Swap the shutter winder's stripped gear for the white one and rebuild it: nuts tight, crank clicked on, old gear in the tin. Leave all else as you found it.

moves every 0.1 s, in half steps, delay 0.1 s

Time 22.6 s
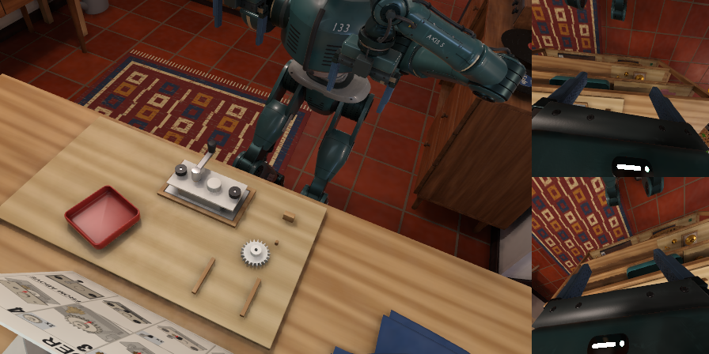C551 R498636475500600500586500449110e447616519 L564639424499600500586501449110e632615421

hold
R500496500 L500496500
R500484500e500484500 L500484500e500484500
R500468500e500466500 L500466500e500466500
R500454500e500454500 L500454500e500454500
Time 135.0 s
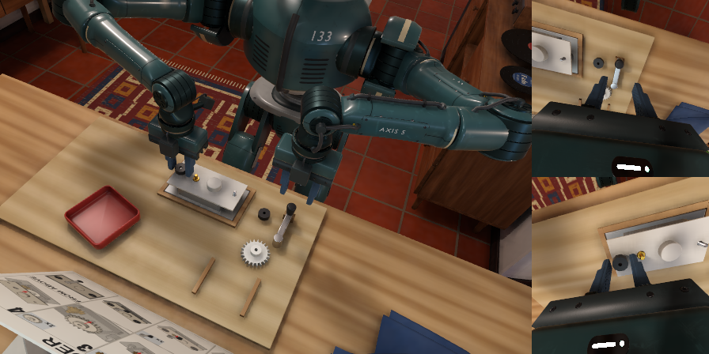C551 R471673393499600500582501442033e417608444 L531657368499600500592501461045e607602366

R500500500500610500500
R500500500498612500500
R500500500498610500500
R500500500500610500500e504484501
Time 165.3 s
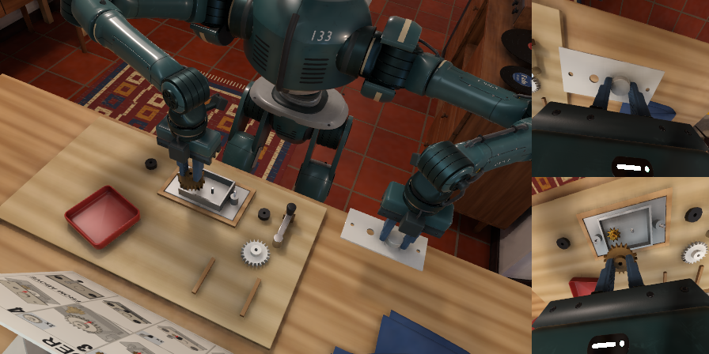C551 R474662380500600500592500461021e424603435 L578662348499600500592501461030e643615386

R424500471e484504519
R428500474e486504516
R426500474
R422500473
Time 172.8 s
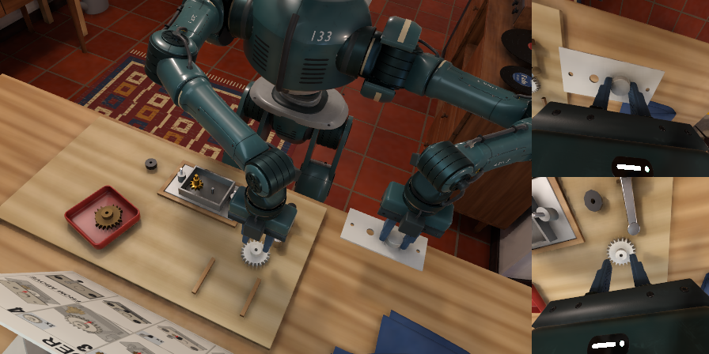C551 R513672349499600500592501461033e468612408 L578662348499600500592501461030e643615386

R500504500
R500510500500502500500
R500518500
R500524498500504500500
R500524498
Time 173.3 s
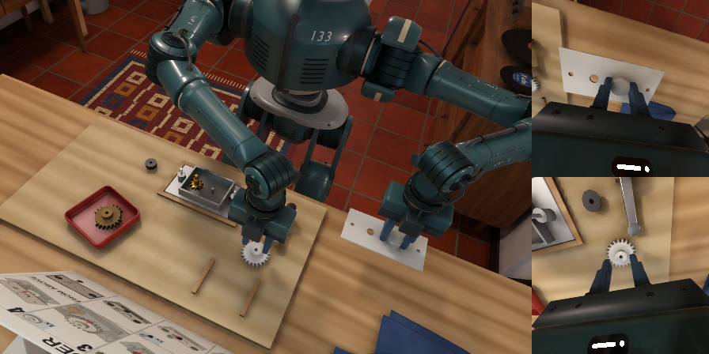C551 R513675349499600500591501460033e468614408 L578662348499600500592501461030e643615386

R500522498498504500500
R500518500
R500514500500502500500
hold
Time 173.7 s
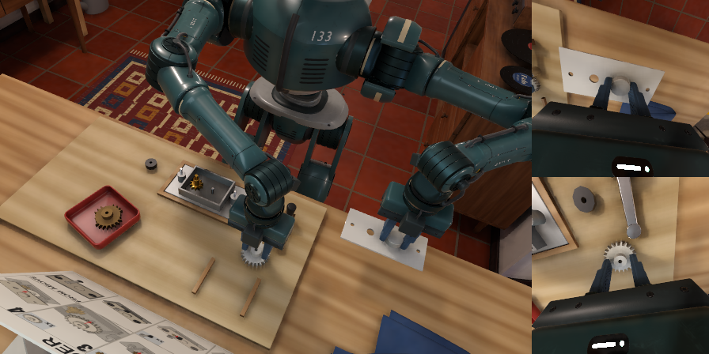C551 R513680349500600500590500457033e468616408 L578662348499600500592501461030e643615386

R500502500
hold
hold
R500500500500500500467
hold
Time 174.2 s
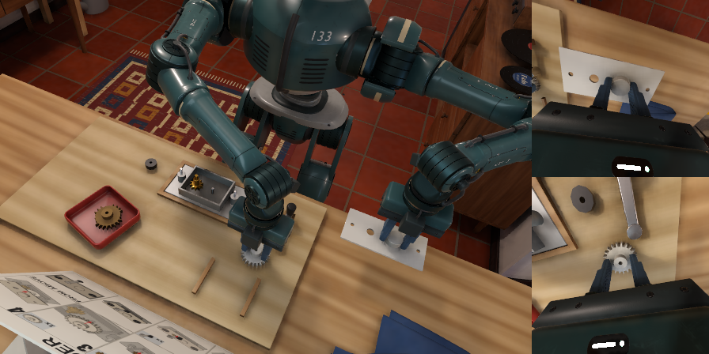C551 R513680349500600500590500457033e468616408 L578662348499600500592501461030e643615386

hold
hold
hold
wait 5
R500486500
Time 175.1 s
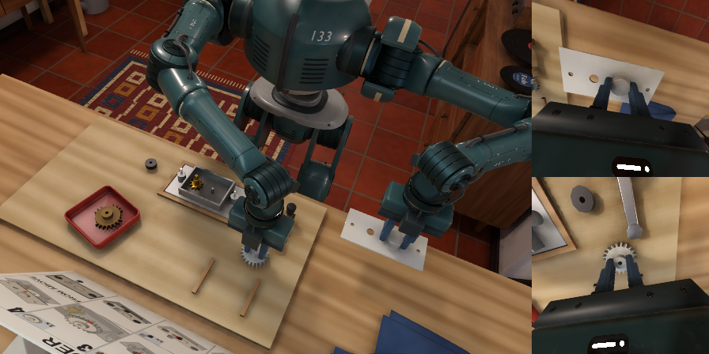C551 R513680349499600500590500457020e468616408 L578662348499600500592501461030e643615386

R502470500
R500452500
R500440502500498500500
R495436505e496460507
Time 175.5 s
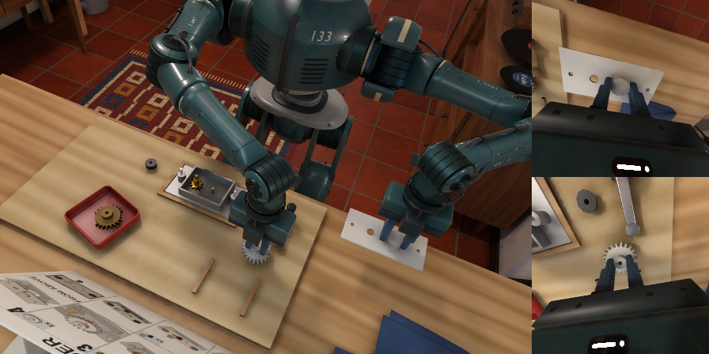C551 R514673349500600500590500457020e468612408 L578662348499600500592501461030e643615386

R494440511
R482462529500498500500
R474486546
R464498554
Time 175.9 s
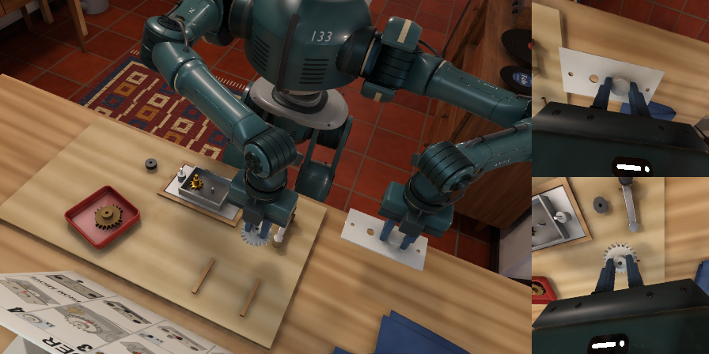C551 R511663353499600499591500459020e461605411 L578662348499600500592501461030e643615386

R462502555
R462502555502498498500
R462502555
R463500558
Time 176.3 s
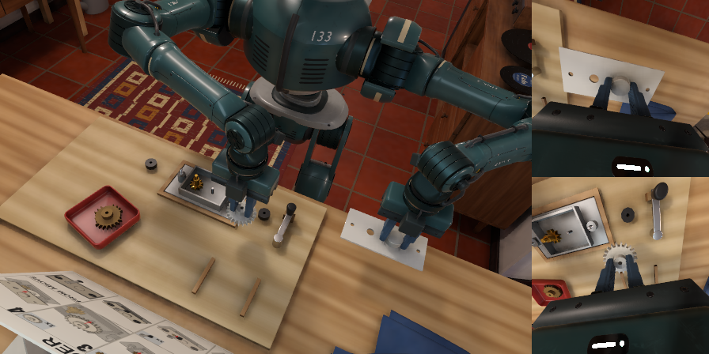C551 R503663365500600500591500459020e447603418 L578662348499600500592501461030e643615386

R464500556
R466500554
R466500554502498500500e456488535
R466502554
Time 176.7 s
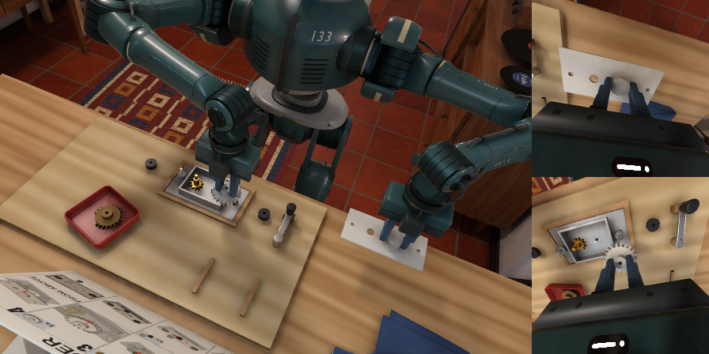C551 R495663376500600500592500460020e436601425 L578662348499600500592501461030e643615386

R465506548
R477518532
R489524514
R497518503
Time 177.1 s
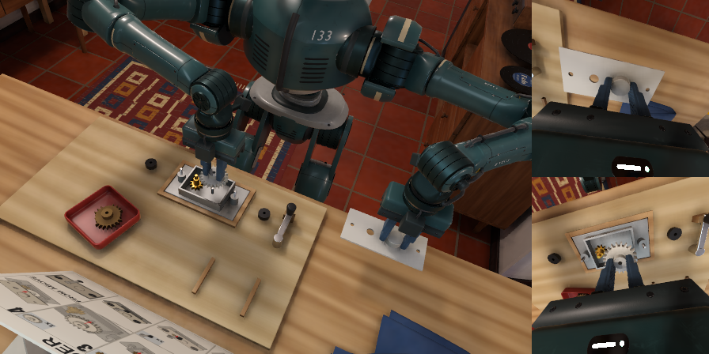C551 R489665385500600500592500460020e430602430 L578662348499600500592501461030e643615386

hold
hold
hold
R500502500
R500506500
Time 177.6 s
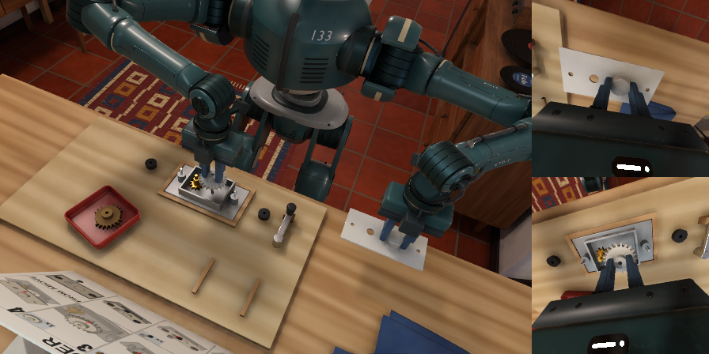C551 R489667385500600500592500460020e430603430 L578662348499600500592501461030e643615386

R500510500
R500512500
R500512500
R500512500
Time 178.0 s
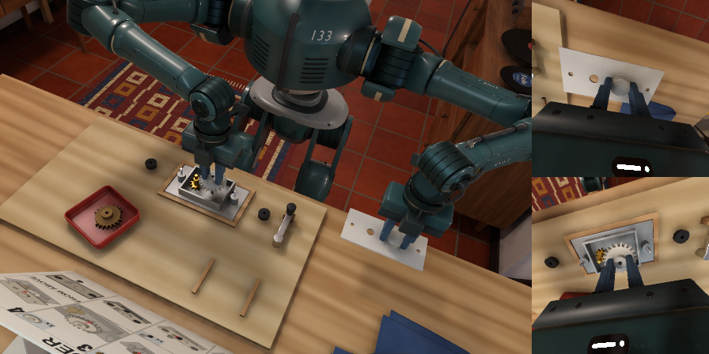C551 R489669385500600500592500460020e430604429 L578662348499600500592501461030e643615386

R500510500
R500508500
hold
hold
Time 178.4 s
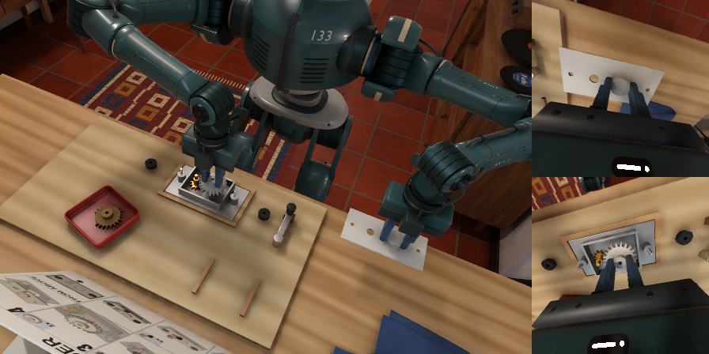C551 R489671385500600500592500460020e430605429 L578662348499600500592501461030e643615386

hold
R502500500
R502502500
R500504502
R500506502
R500506500
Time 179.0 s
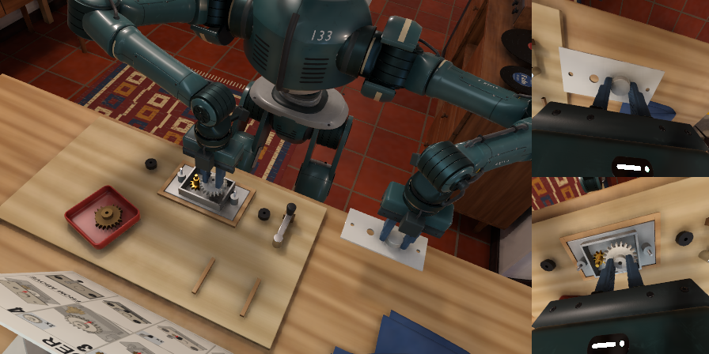C551 R489672385500600500592500460020e430605429 L578662348499600500592501461030e643615386

R500506500
hold
R500502500
hold
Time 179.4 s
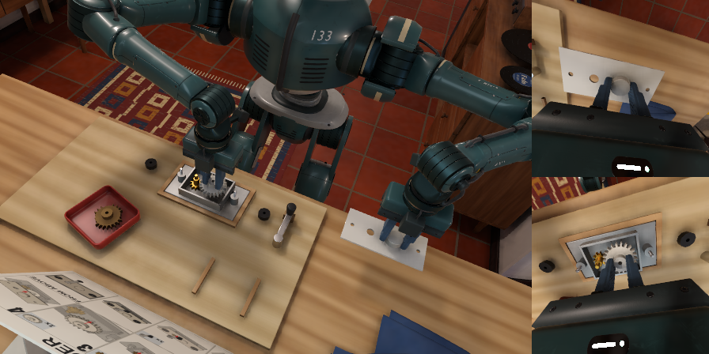C551 R489673385500600500592500460020e430605429 L578662348499600500592501461030e643615386

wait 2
R500502500
hold
R500504500
R500504500
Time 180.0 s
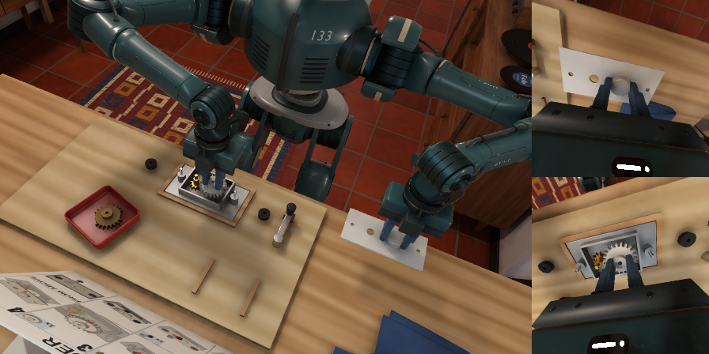C551 R489673385500600500592500460020e430606429 L578662348499600500592501461030e643615386

R500506500
R500504500
R500504502
hold
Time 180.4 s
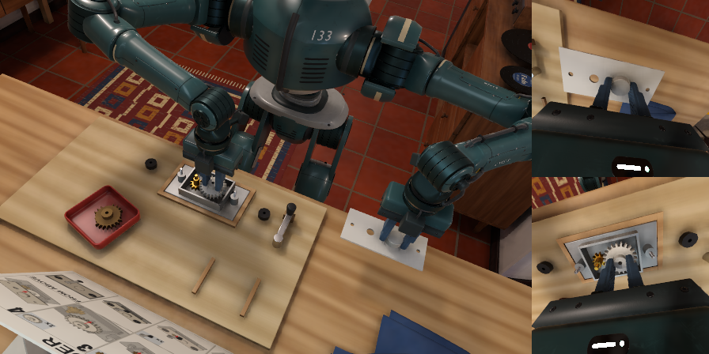C551 R489674385500600500592500460020e430606429 L578662348499600500592501461030e643615386

R502504500
R502502500
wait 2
R502500500
R502502500
R502504500
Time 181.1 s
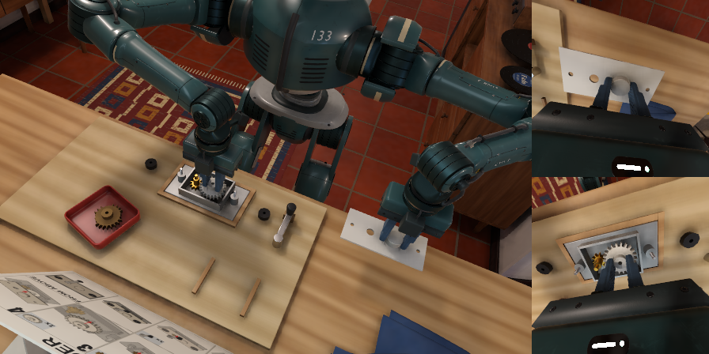C551 R489675385500600500592500460020e430606429 L578662348499600500592501461030e643615386

R502506500
R502506500
R502506500
R502506500
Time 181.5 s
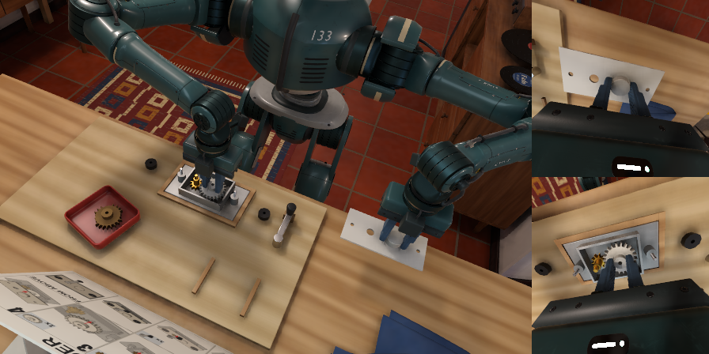C551 R489676385500600500592500460020e430607428 L578662348499600500592501461030e643615386

hold
hold
hold
R502502500
hold
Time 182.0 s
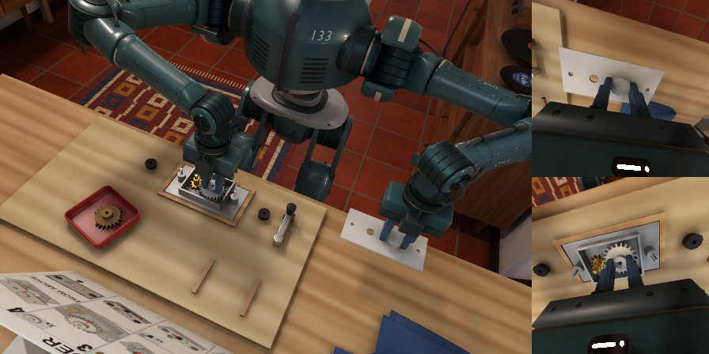C551 R489677385500600500592500460020e430607428 L578662348499600500592501461030e643615386

R502502500
R502504500
R502506500
hold
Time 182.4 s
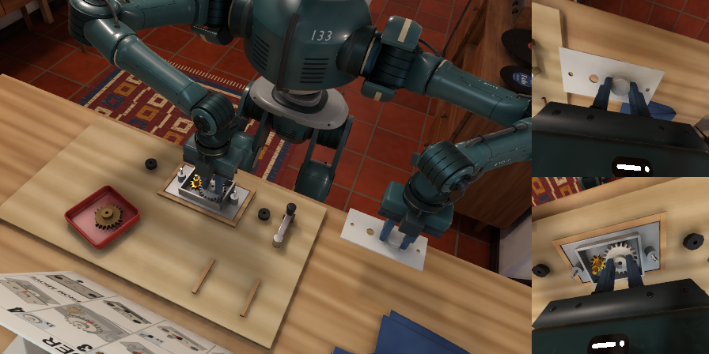C551 R489677385500600500592500460020e430608428 L578662348499600500592501461030e643615386

R502504500
hold
hold
hold
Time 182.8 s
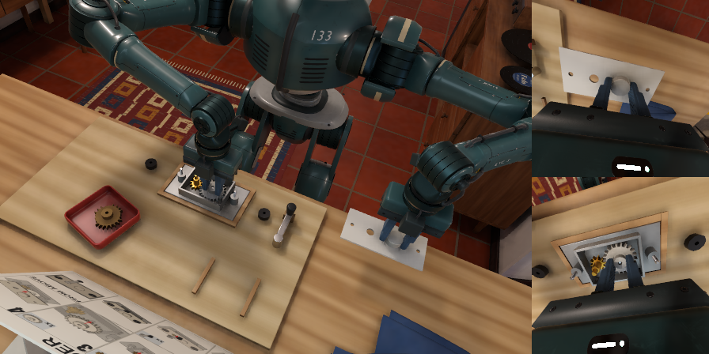C551 R489678385500600500592500460020e430608428 L578662348499600500592501461030e643615386

R502502500
R502504500
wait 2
R502502500500500500515
R502502500500500500511
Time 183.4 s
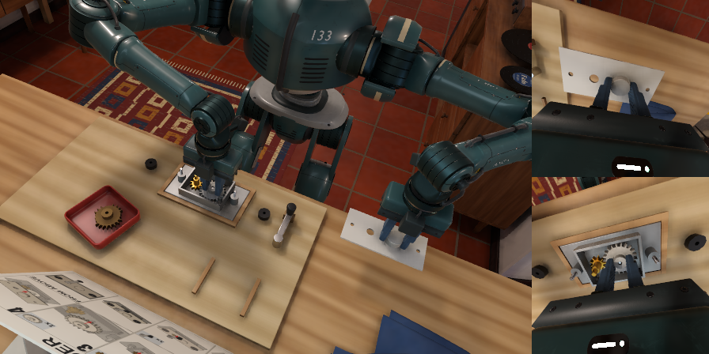C551 R489678385500600500592500460021e430608428 L578662348499600500592501461030e643615386

hold
hold
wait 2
R500496498
R500490498
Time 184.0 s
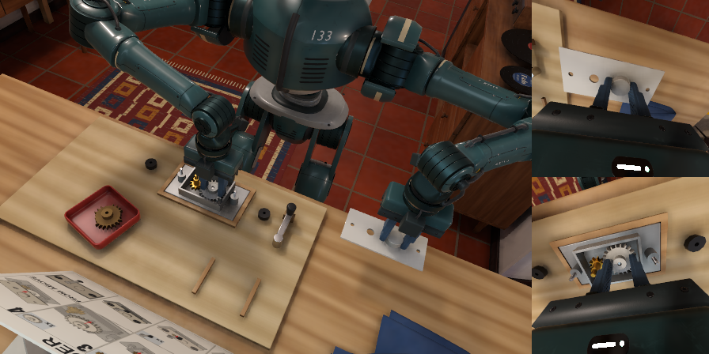C551 R489678385500600500592500460031e430608428 L578662348499600500592501461030e643615386

R500480500
R500472500
R500466500
R498464500e503474507
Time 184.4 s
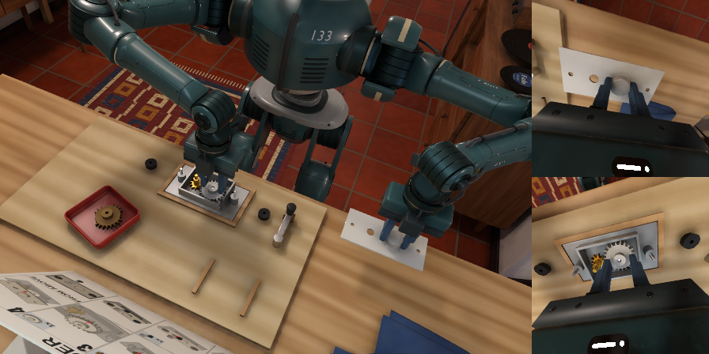C551 R490674385500600500592500460031e430606429 L578662348499600500592501461030e643615386

R500468502e500478508
R500474502
R500484502
hold
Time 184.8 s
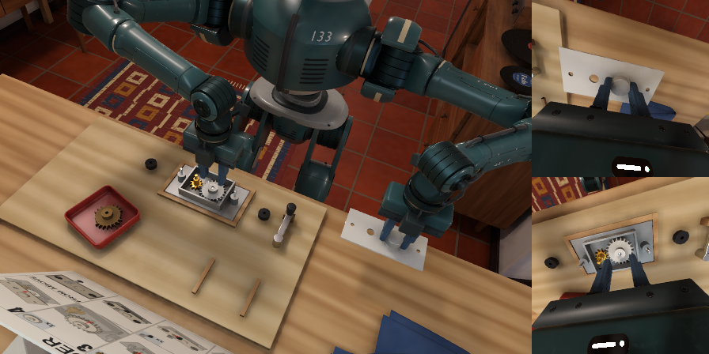C551 R489667385500600500592500460031e430602430 L578662348499600500592501461030e643615386

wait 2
R500500500
R498496500
R493482503
R486468507500498500500
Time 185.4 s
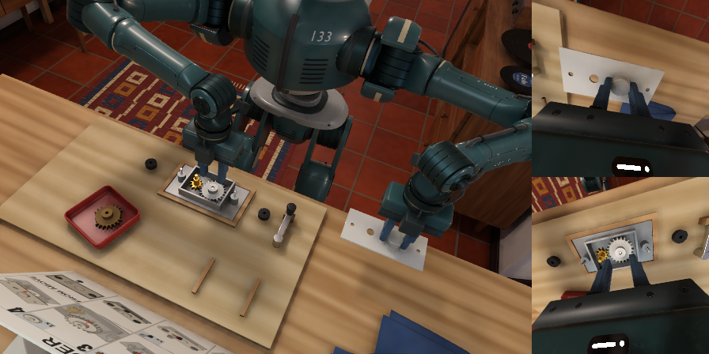C551 R489666385500600500592500460031e429602431 L578662348499600500592501461030e643615386

R469460520500494500500
R451462530500488500500
R436474540500482500500
R431488545500476500503
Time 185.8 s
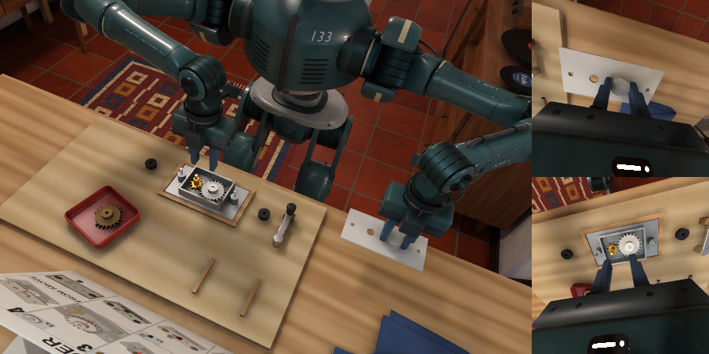C551 R481658390500600500594500466031e422600440 L578662348499600500592501461030e643615386

R429494546500474500500e452506572
R427494546500474500500
R427494546502476500500
R427496546502476500500
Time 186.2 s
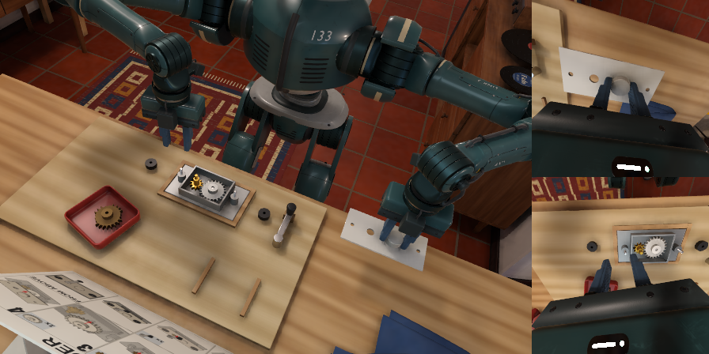C551 R466657399500600499599500484034e412603456 L578662348499600500592501461030e643615386

R427496546502476500500
R426496548500474502503
R427498546500474502500
R429498544500476500500e488516577
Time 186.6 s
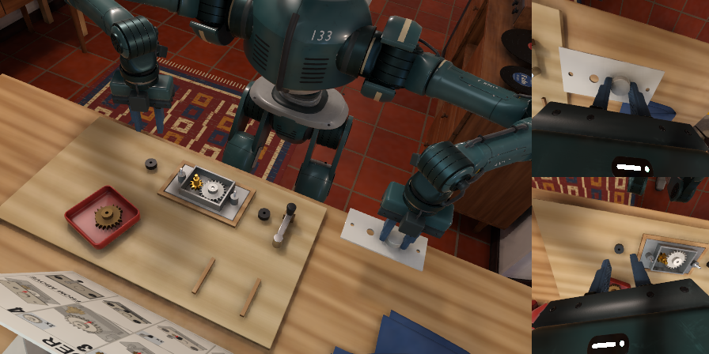C551 R450656409500600499600500503037e406608473 L578662348499600500592501461030e643615386

R441498536502480500500
R460496526502486500500
R479498514
hold
